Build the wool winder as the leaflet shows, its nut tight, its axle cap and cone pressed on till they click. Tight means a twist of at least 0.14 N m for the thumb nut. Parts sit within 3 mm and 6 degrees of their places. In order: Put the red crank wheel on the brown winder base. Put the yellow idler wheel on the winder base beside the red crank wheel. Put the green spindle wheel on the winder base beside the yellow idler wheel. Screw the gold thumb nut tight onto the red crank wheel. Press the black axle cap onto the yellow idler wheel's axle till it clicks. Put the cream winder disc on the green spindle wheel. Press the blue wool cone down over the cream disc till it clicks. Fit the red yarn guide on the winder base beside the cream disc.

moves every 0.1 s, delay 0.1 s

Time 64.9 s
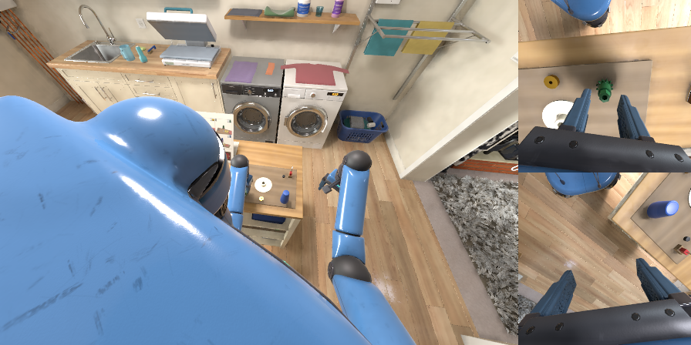C556 R576666333500600500432500573094e560632259 L480706362500600500408500538042e474654283

L500509500
L500514499
L500517499
L499514500
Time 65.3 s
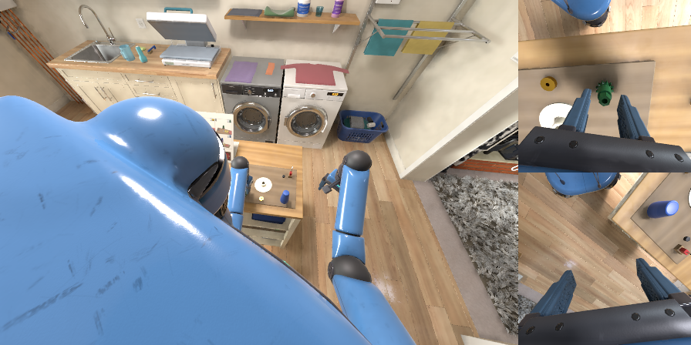C556 R576666333500600500432500573094e560632259 L480710362500600500408500538042e474654282

L499509500
L500504500
hold
hold
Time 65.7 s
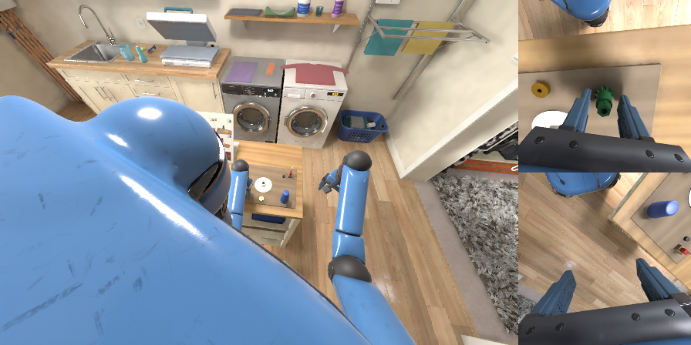C556 R576666333500600500432500573094e560632258 L480715362500600500408500538042e474654282

L500499500500500500472
hold
L500500500
hold
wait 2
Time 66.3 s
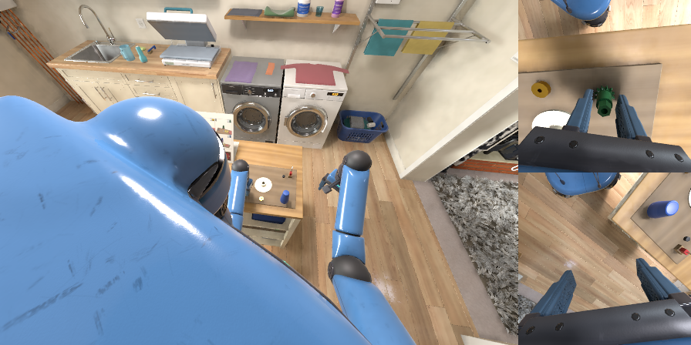C556 R576666333500600500432500573094e560632259 L480715362500600500408500538030e474654282

hold
hold
hold
L500499500500500500490
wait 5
L498493500
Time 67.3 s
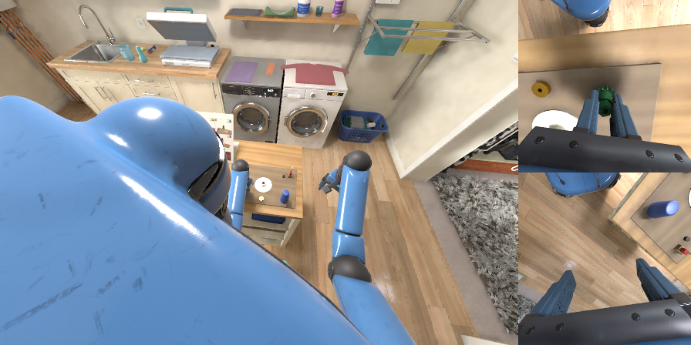C556 R576666333500600500432500573094e560632259 L480715362500600500408500538021e474654282

L494487501
L481484502
L467483504
L457485506
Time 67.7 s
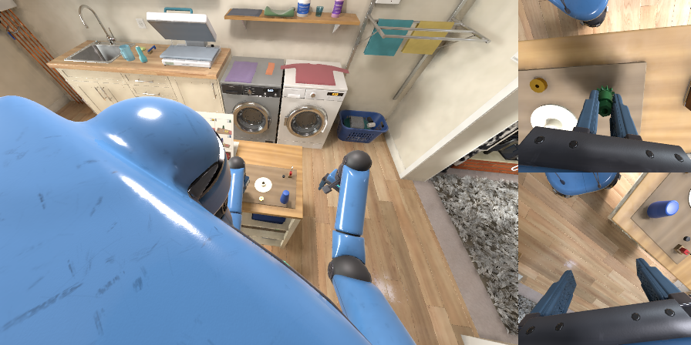C556 R576666333500600500432500573094e560632259 L474709363500600500408500539021e474654283

L452487507500501501500
L450488508
L450488508
L450488507499501500500
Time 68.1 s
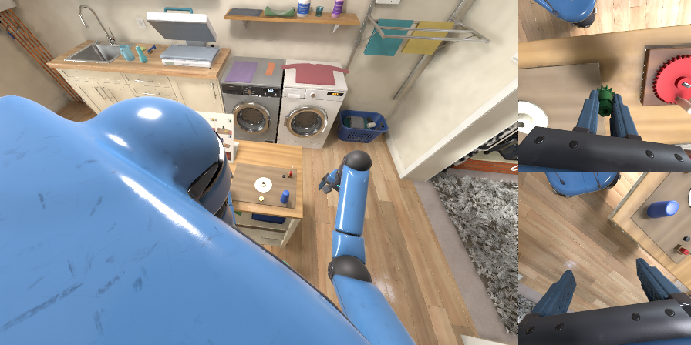C556 R576666333500600500432500573094e560632259 L453703366500600501408500539021e472654288

L450488507
L450490507500501501500
L450492507
L449494507
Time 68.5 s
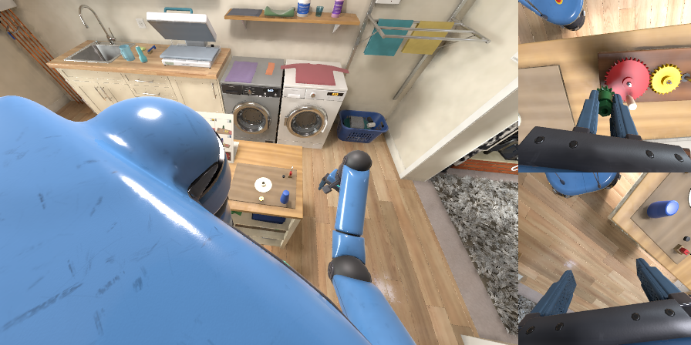C556 R576666333500600500432500573094e560632258 L430698369501600500409500541021e466652297

L449496508500501501500
L449498508
L450499507
L455500506
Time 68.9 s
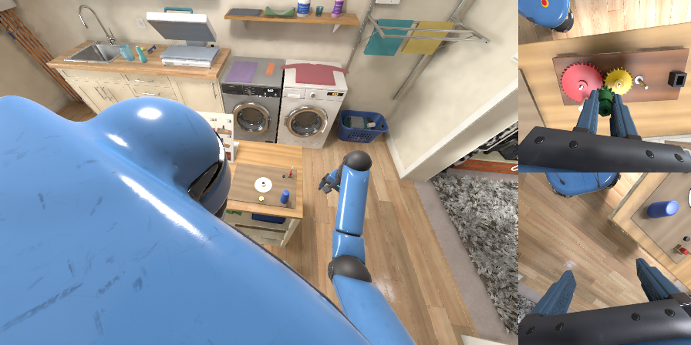C556 R576666333500600500432500573094e560632258 L407697373500600500409500542021e455648307

L463500505500501500500
L474500504
L485500503
L494500501
